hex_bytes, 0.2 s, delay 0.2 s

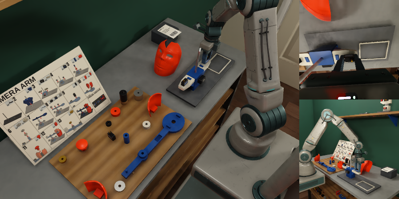R 275 831 918, -1 100 -3, 63 3 78, 31. Base. Camera 946, 0 78 63, 100 0 0

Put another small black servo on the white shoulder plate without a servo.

800800800800800800954800800800
